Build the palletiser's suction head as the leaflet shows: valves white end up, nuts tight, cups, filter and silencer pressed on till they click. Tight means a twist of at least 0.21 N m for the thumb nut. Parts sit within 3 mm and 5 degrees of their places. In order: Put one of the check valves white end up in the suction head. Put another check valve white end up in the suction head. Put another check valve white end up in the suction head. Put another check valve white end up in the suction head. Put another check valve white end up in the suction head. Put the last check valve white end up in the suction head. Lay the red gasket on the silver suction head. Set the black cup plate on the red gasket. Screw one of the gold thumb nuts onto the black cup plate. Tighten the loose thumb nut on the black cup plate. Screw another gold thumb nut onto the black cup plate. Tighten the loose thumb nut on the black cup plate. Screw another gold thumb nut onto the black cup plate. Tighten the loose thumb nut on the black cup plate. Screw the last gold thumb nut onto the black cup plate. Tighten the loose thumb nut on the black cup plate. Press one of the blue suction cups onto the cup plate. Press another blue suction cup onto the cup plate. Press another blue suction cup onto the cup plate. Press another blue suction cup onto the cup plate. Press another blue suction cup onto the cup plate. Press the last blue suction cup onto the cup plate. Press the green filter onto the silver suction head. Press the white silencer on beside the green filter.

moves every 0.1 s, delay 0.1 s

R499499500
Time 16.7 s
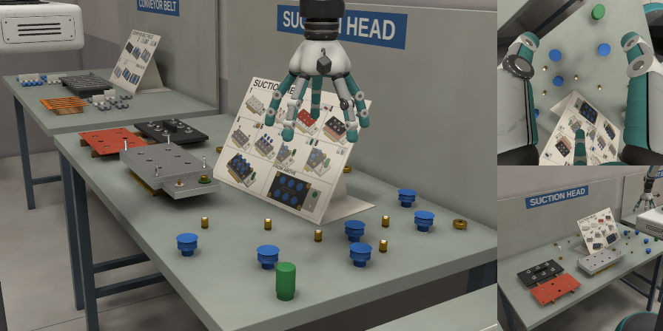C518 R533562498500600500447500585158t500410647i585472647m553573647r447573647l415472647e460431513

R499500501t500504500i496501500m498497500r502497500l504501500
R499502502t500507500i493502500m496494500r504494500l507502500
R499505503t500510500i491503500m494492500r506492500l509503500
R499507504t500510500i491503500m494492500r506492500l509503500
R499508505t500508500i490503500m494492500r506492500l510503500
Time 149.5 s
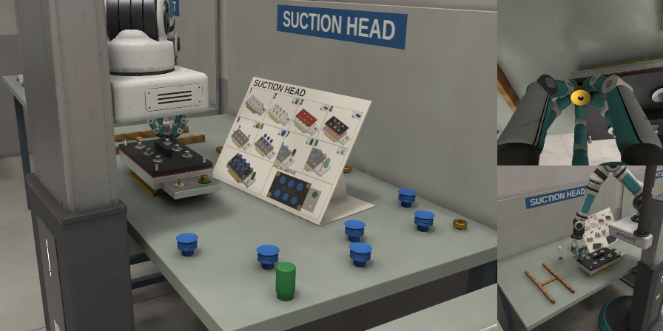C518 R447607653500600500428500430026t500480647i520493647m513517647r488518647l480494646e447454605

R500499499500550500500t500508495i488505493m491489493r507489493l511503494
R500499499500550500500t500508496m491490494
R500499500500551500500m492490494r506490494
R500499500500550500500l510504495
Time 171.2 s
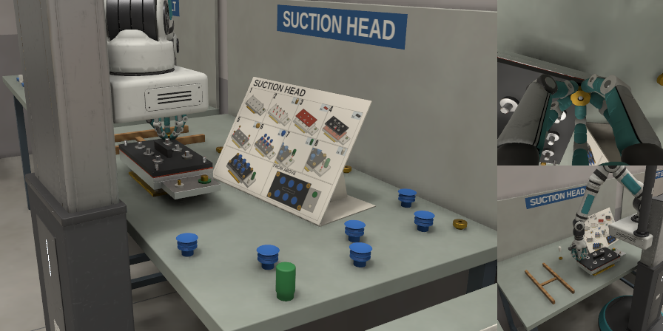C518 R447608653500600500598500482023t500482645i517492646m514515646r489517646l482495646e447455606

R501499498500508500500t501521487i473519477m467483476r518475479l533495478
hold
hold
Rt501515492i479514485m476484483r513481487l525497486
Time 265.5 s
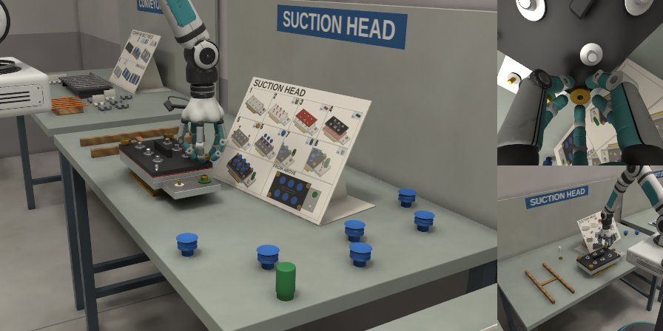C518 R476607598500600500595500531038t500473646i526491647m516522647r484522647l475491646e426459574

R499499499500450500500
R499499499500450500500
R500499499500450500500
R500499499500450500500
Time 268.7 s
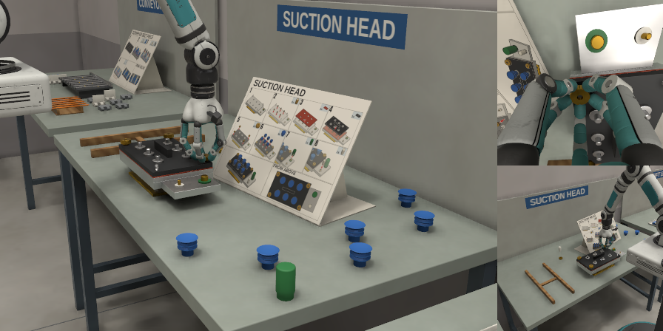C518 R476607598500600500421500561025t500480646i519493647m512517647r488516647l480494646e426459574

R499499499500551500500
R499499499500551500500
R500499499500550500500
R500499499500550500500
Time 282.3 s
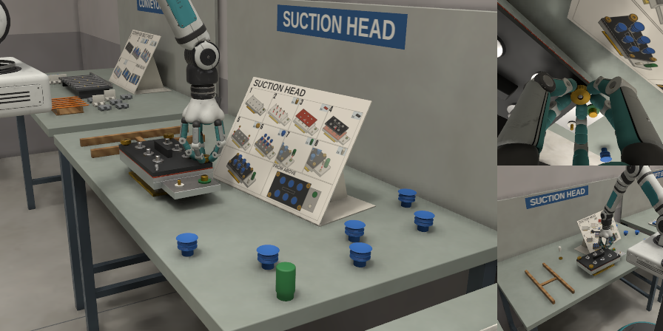C518 R476608598500600500531500405029t500478646i523500646m515517646r488519647l480493646e426459574

Rt500494500i506494500m502506500r494505499
R500497499t500497501i503494502m501503501r497503501l496499501
R500488499t500497501i502495502m501503501r498502501l496499501
R500479501i501497501
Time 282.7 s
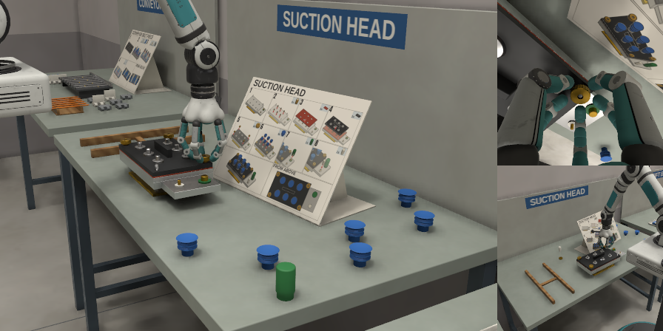C518 R476607598500600500530500405040t500472646i527494646m517522646r484523646l474491646e426459574

R499476508i501498500l498500500
R498479519500499500500
R497490535
R496502548
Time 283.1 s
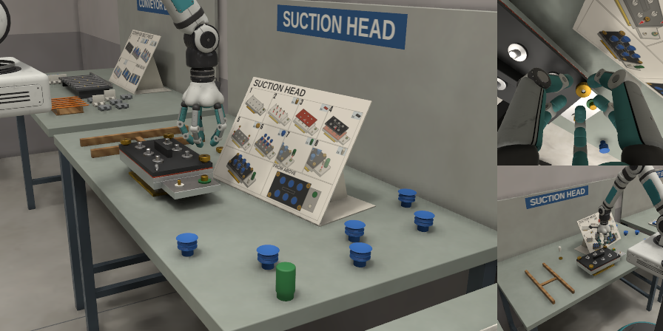C518 R476598604500600500531500405042t500470647i528491647m517523647r483523647l472491646e421454574

R495508556
R494509558
R496509559
R498509559
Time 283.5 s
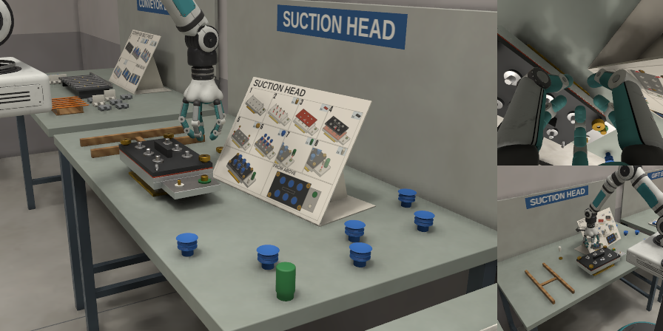C518 R474601630500600499531499405042t500470647i528491647m517523647r483523647l472491646e421461586

R502511558
R507514557
R511516556
R512516554
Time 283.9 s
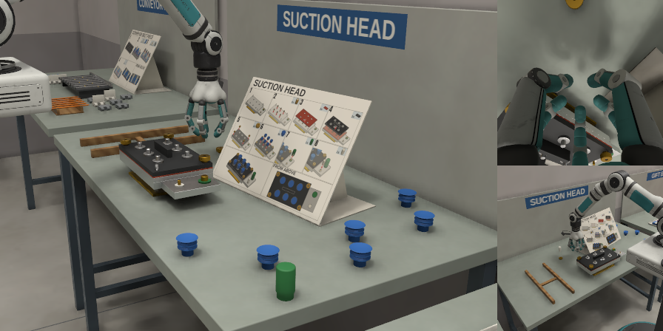C518 R476607656499600499531499405042t500470647i528491647m517523647r483523647l472491646e422475600

R512515549
R512513544
R511510536
R508508526
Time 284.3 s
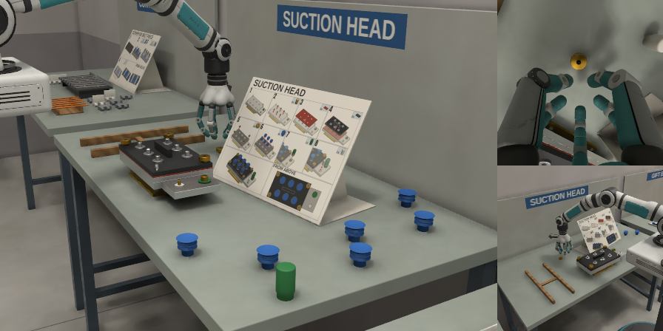C518 R482614678499600499531499405042t500470647i528491647m517523647r483523647l472491646e424498610

R504504514
R501500505
hold
R500499498
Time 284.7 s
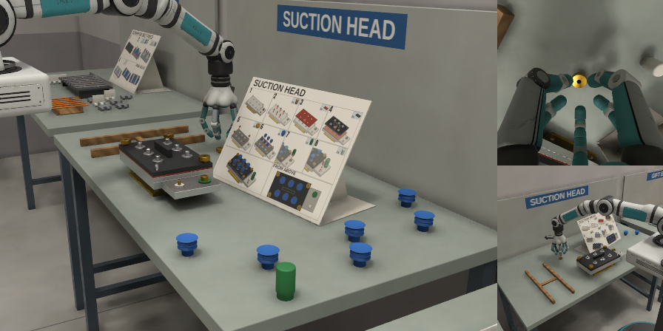C518 R484616684500600499531499405042t500470647i528491647m517523647r483523647l472491646e424510613

R500499498
hold
hold
R499498498
hold
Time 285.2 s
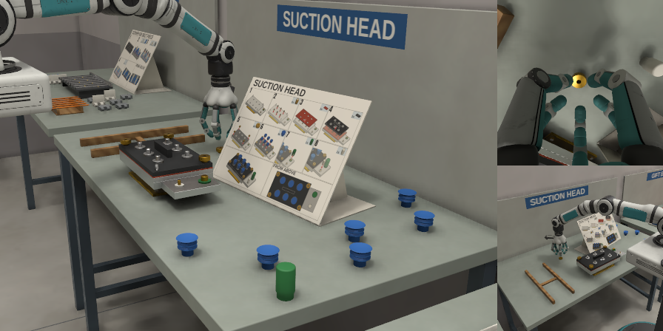C518 R484616684500600500531500405042t500470647i528491647m517523647r483523647l472491646e424509613

hold
hold
R499506499
R499513499501500500500
R498519499
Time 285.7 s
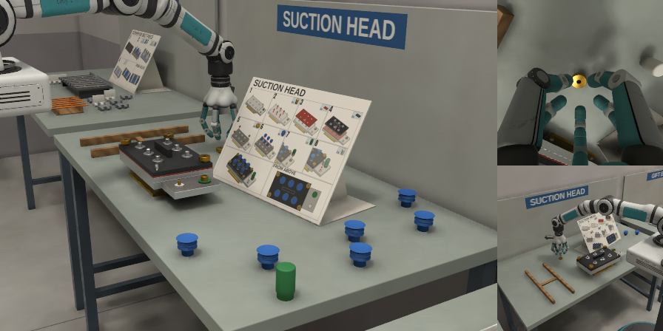C518 R484617684500600500531500405042t500470647i528491647m517523647r483523647l472491646e424510613

R498521499
R499518499
R500513498
R500506498
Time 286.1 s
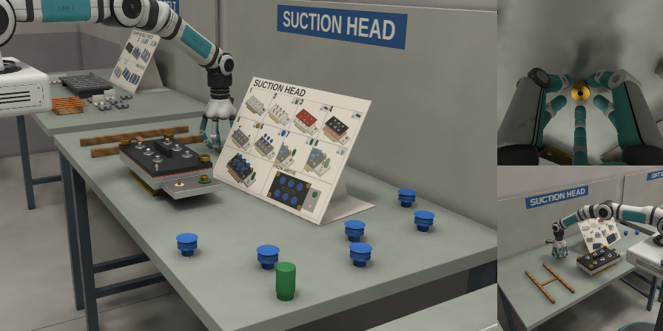C518 R483626684500600500531500405042t500470647i528491647m517523647r483523647l472491646e425517613

hold
hold
hold
Rt500504500i497501500m498497500r502497500l503501500
Rt500505500i495501500m497496500r503496500l504501500
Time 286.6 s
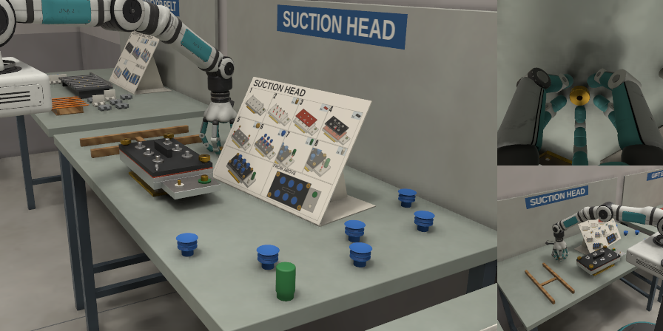C518 R483628684500600500531500405042t500470647i528491647m517523647r483523647l472491646e425519613

R499499499500499499500t500505500m497496500r503496500
Rt500505500i495501500m496495500r503496500l504501500
R499499498500499500500t500505500i495502500m497495500r503496500l504502500
Rt500505500i495502500m496495500r503495500l504502500
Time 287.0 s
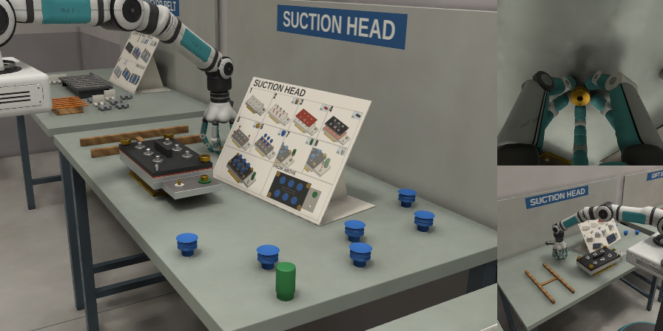C518 R483628684501600500532500405031t500476647i523492647m514519647r486519647l476492646e424519614

R500498498501499500500t500505500i495502500m498497499r503495500l504502500
R499498499501498500500t500500499i497501500m499500499r500499500l501500500
R499497499500499500500t500506496i493502496m494493495r505493495l507502496
R499494498t500511494i487504492m490486492r509487491l513504493
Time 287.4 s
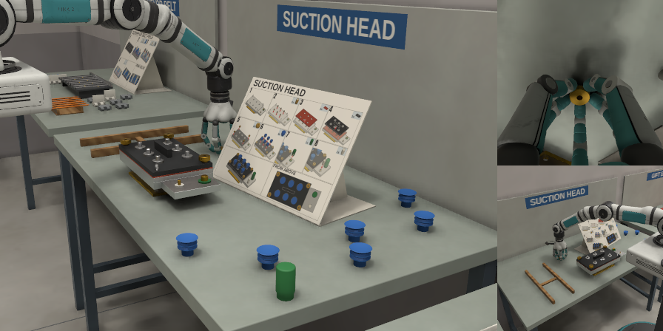C518 R483628684500600501534501406027t500479647i520494648m513517647r487517648l478493647e425518613

R499487498500498500500t500514493i482506489m488483489r513484488l518506490
R499479495500493500500i483506490r512485489
R496472487500481500500
R493468477500468500500r511485490
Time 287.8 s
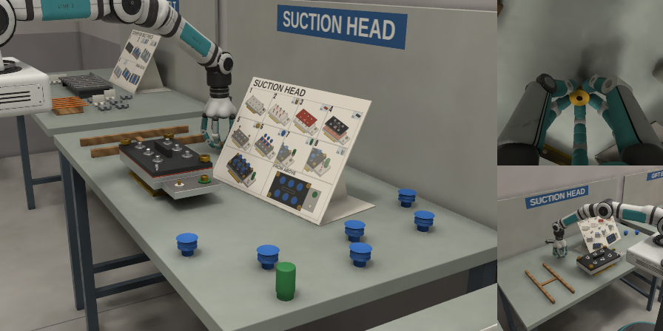C518 R483621682500600500542500409023t500480646i518494646m511516647r489516646l480494646e424507613

R491471469500461500500l517504491
R489476464500459500500
R489480463499458500500
R489483463499458500500
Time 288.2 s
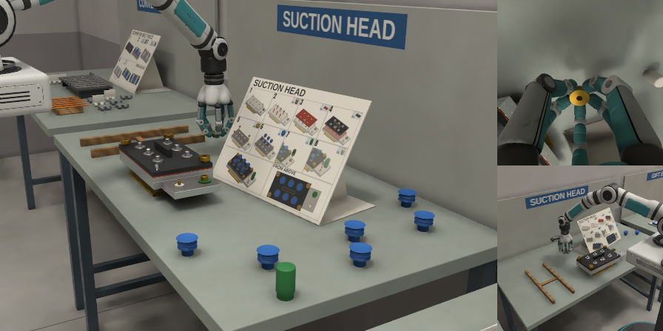C518 R479611671501600501581500442023t500480646i518494646m511516647r488516646l480494646e423489608

R489487465499458500500
R490488467500458500500
R490489468500458500500
R490490469499458500500m490484490
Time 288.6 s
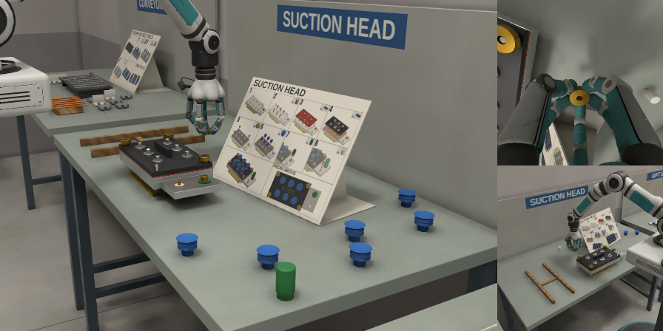C518 R474605656501600501600499503023t500480646i518494646m511516647r488516646l480494646e421474600

R491491471499458500500
R491492472499458500500
R491493473499458500500
R491493473499458500500
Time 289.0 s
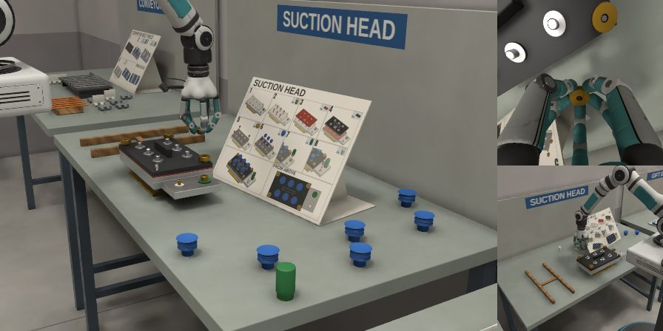C518 R470602643501600501578499563023t500480646i518494646m511516647r488516646l480494646e418465594

R492493473500458500500
R491494473500458500500
R491494472499458500500
R491494472499458500500
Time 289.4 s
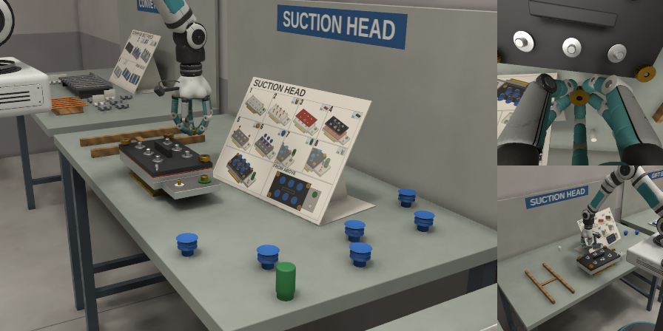C518 R466599632500600501525499597023t500480646i518494646m511516647r488516646l480494646e416458588

R490494471500458500500
R490494470500458500500
R489494469499458500500
R489494468499458499500
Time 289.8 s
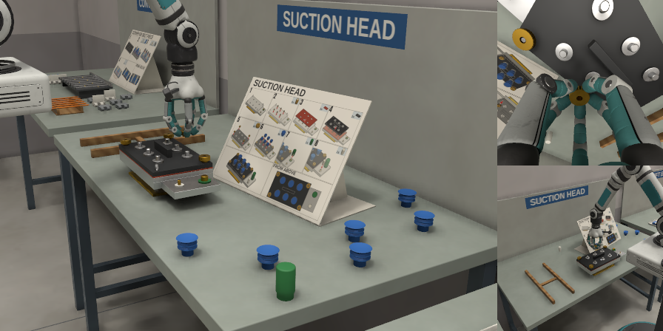C518 R461597620500600501461499592023t500480646i518494646m511516647r488516646l480494646e413452581

R487493465500457500500
R486492462500458500500
R485492459500458500500i484507490m491484490
R485493458500458500500
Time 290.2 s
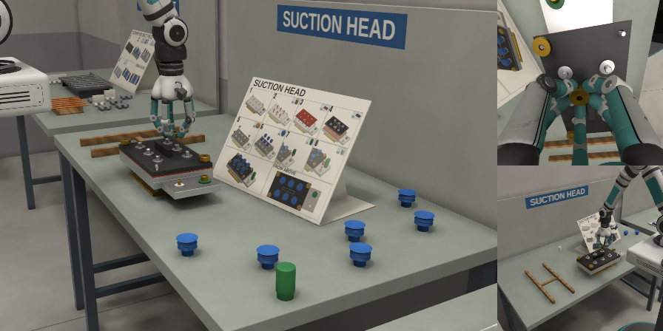C518 R456594605500600501413500550023t500480646i518494646m511516647r488516646l480494646e409446573

R485495460499462500500
R487498464499469499500
R490504472500481500500
R493508481500492500500
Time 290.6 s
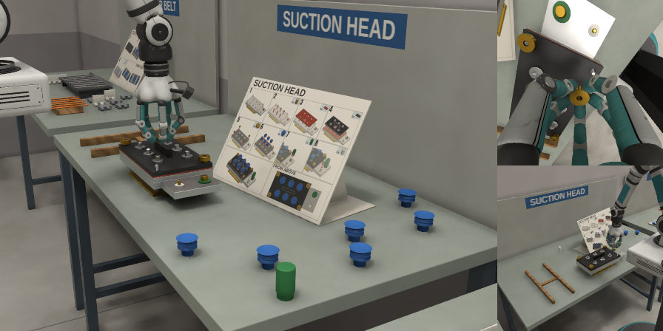C518 R449592588500600501400500496023t500480646i518494646m512515647r488516646l480494646e404441564

R496506491499497500500
R498502497
Rl517503490
hold
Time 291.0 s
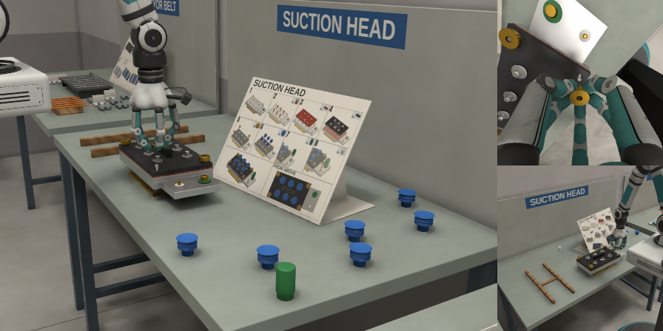C518 R447595583500600500401500488023t500480646i518494646m512515647r488516646l480494646e406441563

hold
hold
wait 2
R500500499
hold
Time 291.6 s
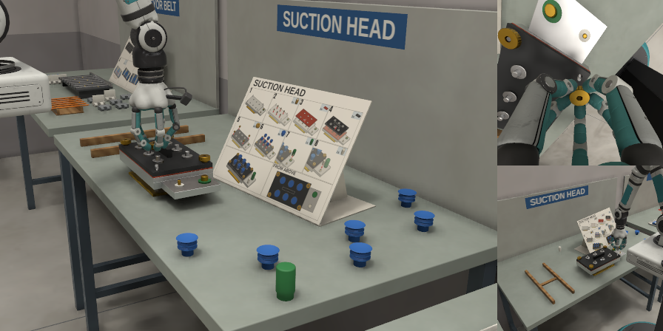C518 R447595583500600500401500488023t500480646i519494646m512515647r488516646l480493646e406441563

hold
hold
R500506499500500499500
R500514499500500498500
R500518500
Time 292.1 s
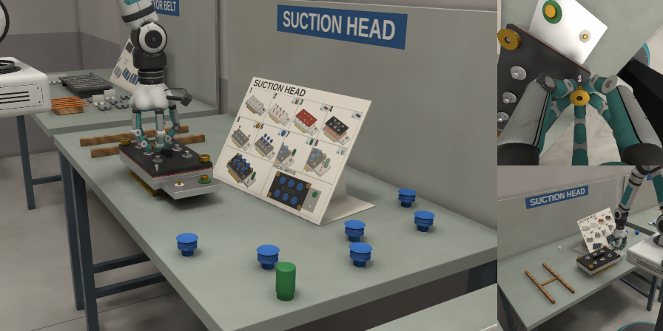C518 R447597583501600500401501488023t500480646i519494646m512515647r488516646l480493646e407442564

R500517500500500499500
R500513499
R500508498500500499500
R499506498
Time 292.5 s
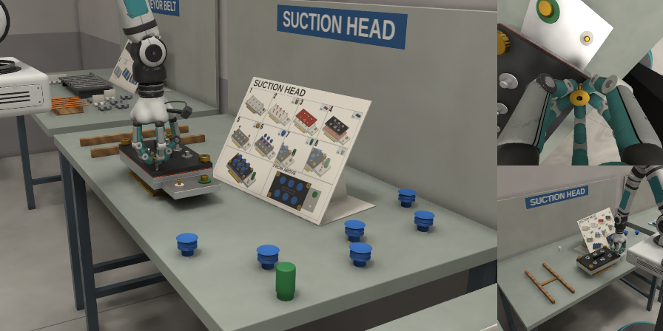C518 R448605583502600500401502488023t500480646i519494646m512515647r488516646l480493646e414447567

R499505499
R500503500
hold
hold
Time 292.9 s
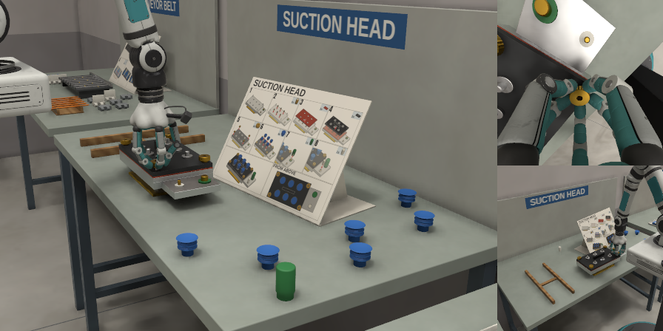C518 R448607583502600499401502488023t500480646i519494646m512515647r489516646l480493645e415448568

hold
R500498499500520500500m491485491r510486491l515504492
R500498500500541500500t500512494i485507491m492486492r509488492l514504493
R500499500500548500500i486507492m493487493r508488493
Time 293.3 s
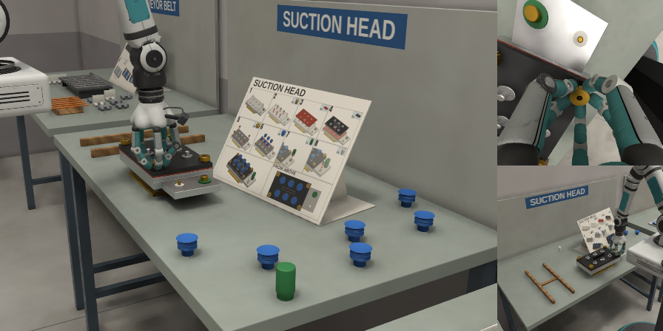C518 R448607583502600499400502509023t500480646i519493646m512515647r489516646l480494646e415448568

R500499500500549500500t500511495i487507492r507488493l513502494
R500499500500551500500t500510495i487507493m493488493r506489494l512502494
R500499499501553500500
R500499499501554500500i488507493m493489494l511502495
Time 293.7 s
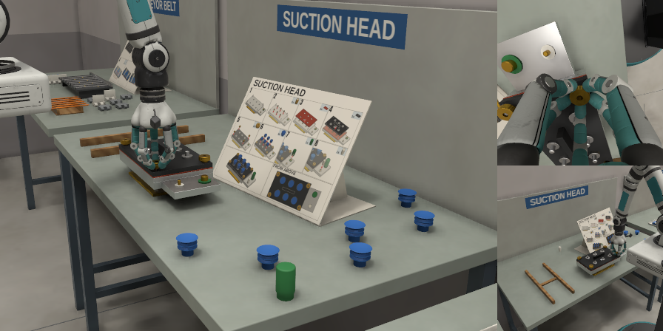C518 R448607583500600498435502576024t500479647i519493646m513515647r489516646l480493646e416449569

R500499499500554500500r506490494
R500499499500555500500
R500499499500556500500
R500499499500557501500
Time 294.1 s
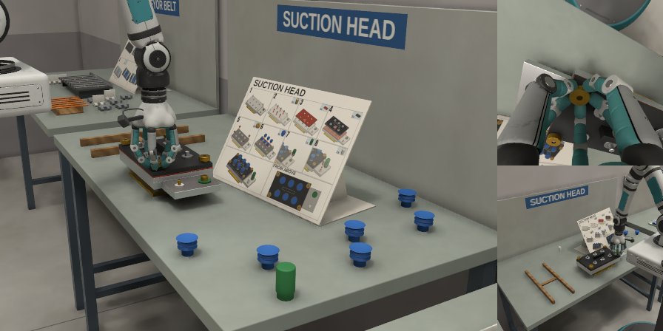C518 R448607583499600499513502599024t500479647i519494646m513515647r489516646l480493646e416449569

R500499499501557501500
R500499499501557500500
R500499499500557500500
R500499499500557500500
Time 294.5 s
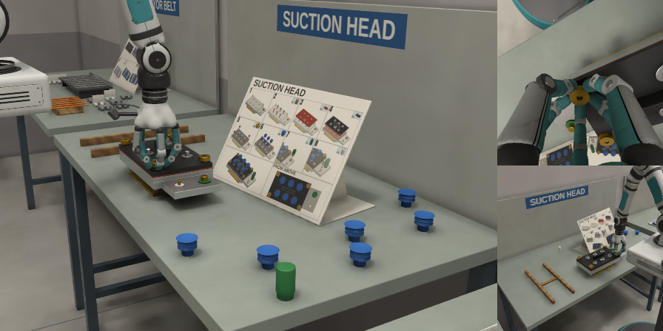C518 R448607583498600501584501553024t500479647i519494646m512515647r489516646l480493646e417449568

R500499499500556500500
R500499499501555501500
R500499499501554500500
R500499499500553500500
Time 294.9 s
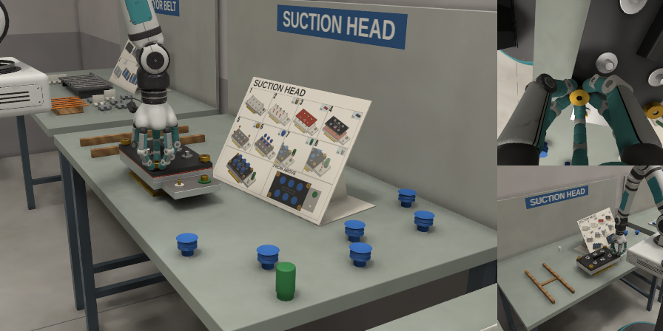C518 R448607583499600503592502462024t500479647i519494646m512515647r488516646l480493646e416449567

R499499499500551500500
R499500499501549500500
R499500499501547500500
R499499499500546501500
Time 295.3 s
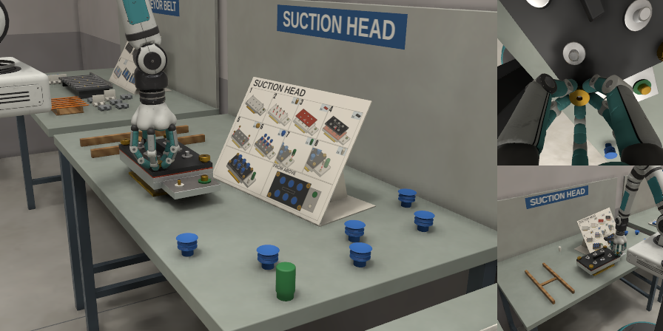C518 R448607583501600503541502409024t500480647i519494646m512515647r488516646l480493646e416448567

R499499499500546501500
R499500499501546500500
R499500499501545500500
R499499499500544500500
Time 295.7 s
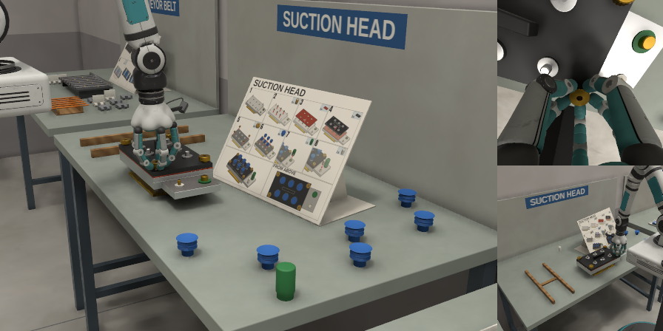C518 R448607583502600503480503402024t500480647i519494646m512515647r488516646l480493646e416448567

R499500500500544500500i488505494m493490494r506490495l512502494
R499500500500543500500
R500499499500530500500
R500500499500513500500
